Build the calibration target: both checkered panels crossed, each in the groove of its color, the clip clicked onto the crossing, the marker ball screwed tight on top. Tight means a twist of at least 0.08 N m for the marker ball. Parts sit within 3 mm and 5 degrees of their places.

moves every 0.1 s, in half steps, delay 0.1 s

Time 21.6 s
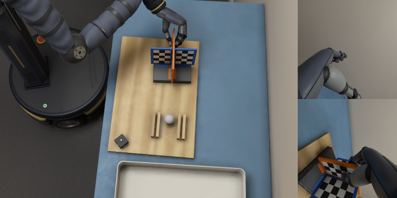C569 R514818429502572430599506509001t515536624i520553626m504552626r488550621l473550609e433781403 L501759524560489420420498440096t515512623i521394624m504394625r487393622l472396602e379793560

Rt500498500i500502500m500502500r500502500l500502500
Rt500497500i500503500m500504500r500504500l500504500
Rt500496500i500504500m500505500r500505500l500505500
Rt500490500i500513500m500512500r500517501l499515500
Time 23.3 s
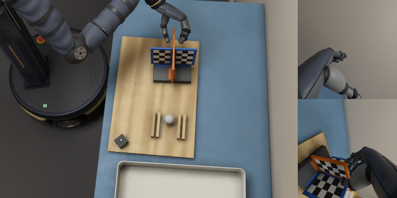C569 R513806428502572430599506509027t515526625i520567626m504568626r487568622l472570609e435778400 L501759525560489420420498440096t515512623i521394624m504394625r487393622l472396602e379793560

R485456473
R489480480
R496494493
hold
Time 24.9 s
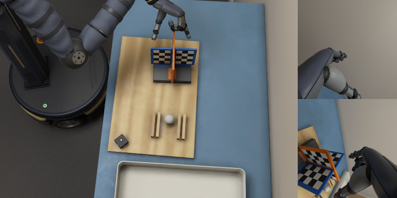C569 R511797424502572430599506509071t515488623i515604624m506543575r490540567l479538562e435777396 L501759524560489420420498440096t515512623i521394624m504394625r487393622l472396602e379793560

R497500497503504500500t500511501i499494501l500501497
R492502486508514500500t500517501i500488501
R485506473514526500500t500515501i500488501
R480510461518536499500t500513500i500493499e487504495
R477512453523542498500t500507500i500492499
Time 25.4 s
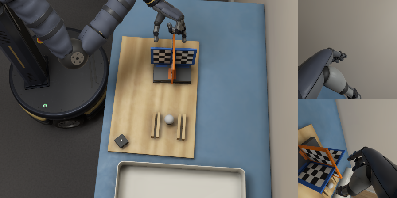C569 R508798420493577437600506495048t515504624i515591626m506544575r490540566l479539560e433778396 L501759525560489420420498440096t515512623i521394624m504394625r487393622l472396602e379792560

R474512450526546495500i500499500
R473510451524546493500t501514499i501489500m500500498r500500498l500500499
R473512451523544492500t500501500i500499500m500500499r500501500l501500500
R473512451521546488500t501511499i501487499m500500498r500500499l500500499
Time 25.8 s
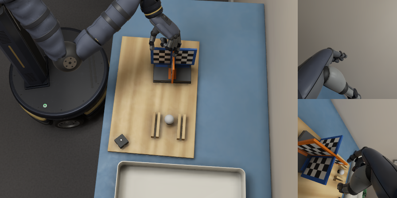C569 R502801410478588457593506464033t515515624i515583626m506544574r490540565l478539559e426781395 L501759524560489420420498440096t515512623i521394624m504394625r487393622l472396602e379792560

R473514451520546486500t500494501i500502500m500500501r500500501l500500501
R470514451520544486500
R469514450519544485500
R470514451516546482500
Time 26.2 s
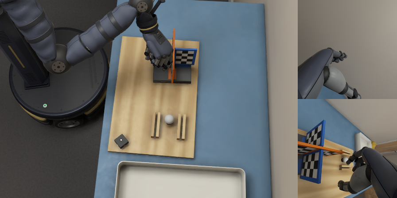C569 R496805400477595480576505435036t515512625i516583626m506544574r490540566l478539560e417784394 L501759524560489420420498440096t515512623i521394624m504394625r487393622l472396602e379792560

R469514453515546481500
R469514453513546479500
R469516453510544479500e453514506
R467516454509544478500e453512509
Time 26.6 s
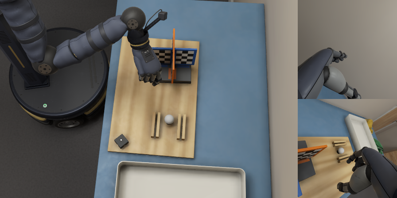C569 R490808390488599498550504414038t515510625i515584626m506544574r490540566l478539560e407788396 L501759525560489420420498440096t515512623i521394624m504394625r487393622l472396602e379792560

R467516454508546476500e452514516
R466516455508546476500
R466516455503544475500
R467518457501544475500
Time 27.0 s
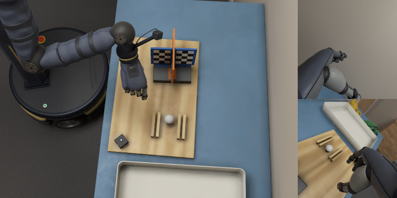C569 R483812380507600506519504402038t515510625i515584626m506544574r490540566l478539560e397790401 L501759524560489420420498440096t515512623i521394624m504394625r487393622l472396602e379793560

R467520457499546476500
R467518457496546476500
R466520458493546476500e468506528
R467520460493546476500e467500509
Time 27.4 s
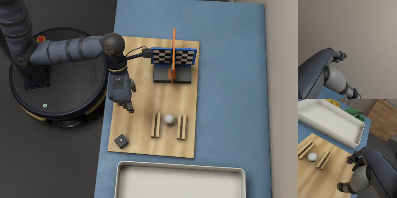C569 R477816371527596499486503401038t515510625i515584626m506544574r490540566l478539560e389792408 L501759524560489420420498440096t515512623i521394624m504394625r487393622l472396602e379793560

R467522460492544477500e469494491
R470522460489544477500e475494488
R470524460485546478500e482496493
R470526463483546480500e490498496
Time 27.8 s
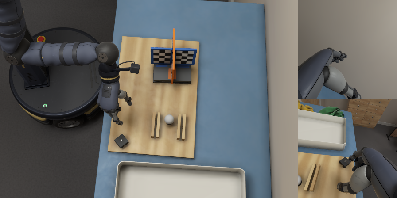C569 R470820361540590481454502411038t515510625i515584626m506544574r490540566l478539560e384791406 L501759524560489420420498440096t515512623i521394624m504394625r487393622l472396602e379792560

R471528461483546480500e500502506
R474530464483542483500e506502503
R479530473488534487500e509500495
R486524480490524493500e509500497
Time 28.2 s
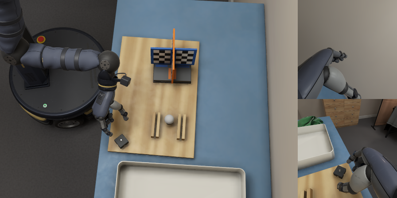C569 R464826352542580457428500430038t515510625i515584626m506544574r490540566l478539560e384792406 L501759525560489420420497440096t515512623i521394624m504394625r487393622l472396602e379793560

R493514490
R499504499499502499500
hold
hold
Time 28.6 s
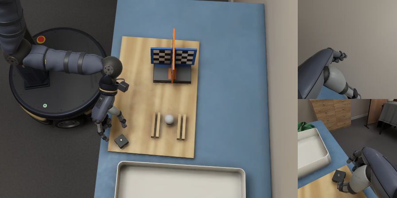C569 R463829350541577452423500436038t515510625i515584626m506544574r490540566l478539560e385792406 L501759524560489420420498440096t515512623i521394624m504394625r487393622l472396602e379793560

R503518497t500505500i500496500
R507536493
R509542492i500496500
R509538492t500504500i500495500
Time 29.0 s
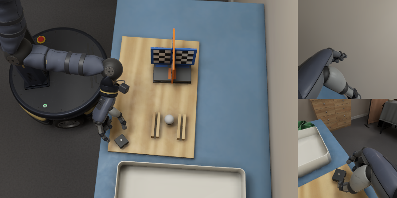C569 R464833349541577452423500436033t515514625i515580626m506544574r490540566l478539560e387792407 L501759524560489420420498440096t515512623i521394624m504394625r487393622l472396602e379793560

R506530494i500495500
R502520496t500504500i500495500
R501510499t500504500i500494500
Rt500505500i500494500
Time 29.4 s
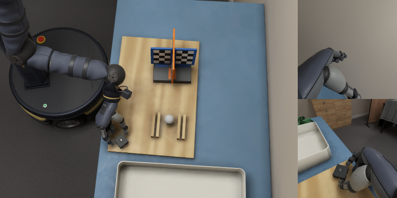C569 R465839348541577452423500436026t515518625i516575626m506544574r490540566l478539560e388792407 L501759524560489420420498440096t515512623i521394624m504394625r487393622l472396602e379793560

R500500500t499505500i499494500
Rt499506500i499494500
Rt500502499i500497499
Rt501515496i502485496m500500498r500500498l501500498
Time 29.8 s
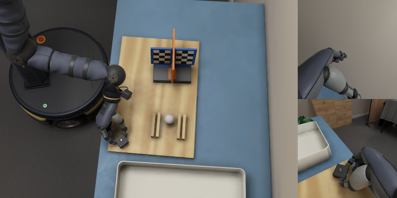C569 R465839348541577452423500436020t515522625i515570626m506544574r490540566l478539560e388792407 L501759525560489420420498440096t515512623i521394624m504394625r487393622l472396602e379793560

Rt502528491i504473490m500500497r500500497l501500497
Rt504536486i506466485m500500497
Rt504535487m500500497r500500497l501500497
R500498500t504535487m500500497r500500497
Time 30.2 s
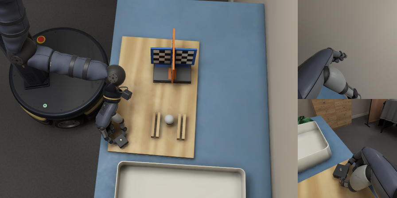C569 R465839348541578452423500436017t515524624i515568625m506544571r490540563l479539557e388792407 L501759524560489420420498440096t515512623i521394624m504394625r487393622l472396602e379793560

R500490500i506466486m500500497l501500498
R500478500m500500497r500500497l500500498e496498490
R500458500
R500444500m500500497r500501497l500500498
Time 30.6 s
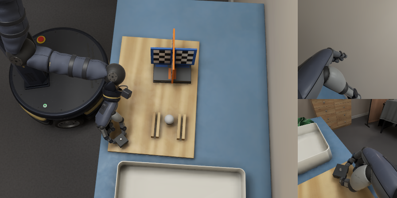C569 R465835348541578452423500436017t515524624i516568625m506544567r491540560l479539554e388792406 L501759524560489420420498440096t515512623i521394624m504394625r487393622l472396602e379793560

R499460499
R500486500m500500497l500501498
Rr499501498
hold
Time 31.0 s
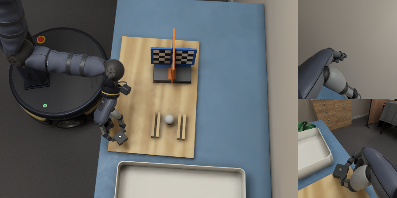C569 R465829348541578452423500436017t515524624i517568625m507544564r490541557l479540552e387792405 L501759525560489420420498440096t515512623i521394624m504394625r487393622l472396602e379793560

R501498504m500501499r499501499l500501499
R514486523500492500500
R527472546500484500500
R541458566500478500500r500502499l500501500e503500506
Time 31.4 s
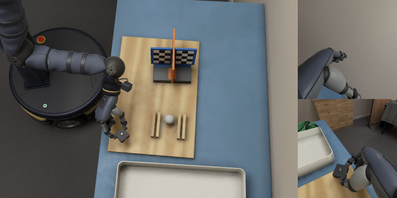C569 R468826353543578454427500431017t515524624i517568625m506545563r490542556l478541551e387792406 L501759524560489420420498440096t515512623i521394624m504394625r487393622l472396602e379793560

R551450582500472500500e508502506
R555448589500470500500e514504509
R555450589501470499500e520504509
R557452589501470499500e525502509
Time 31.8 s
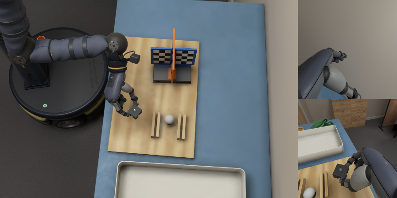C569 R480815372552578465443501418017t515524624i517568625m506545563r490543556l478542551e390793408 L501759524560489420420498440096t515512623i521394624m504394625r487393622l472396602e379793560

R557454589500470500500e531504512
R557454589500468497500e535504514
R557456592501468499500e538502514
R557458592501468499500e543500517
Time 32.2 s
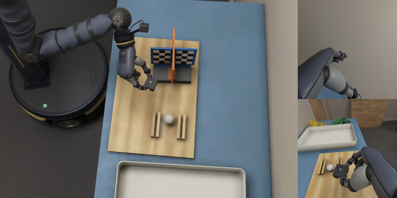C569 R492806392559577478464501407017t515524624i517568625m506545563r490543556l478542551e398793411 L501759524560489420420498440096t515512623i521394624m504394625r487393622l472396602e379792560

R559462593501468499500e546500519
R560472595501468499500e548500521
R559484590500468500500t505535486e543498519
R544506569500476500500e530496502
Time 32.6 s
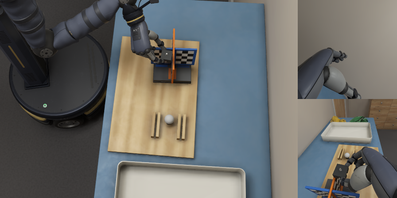C569 R505799413563577493487501401017t515524624i517568625m506545563r490543556l478542551e409793415 L501759525560489420420497440096t515512623i521394624m504394625r487393622l472396602e379793560

R526524542501484499500e517494483
R511522517e505496482
hold
hold
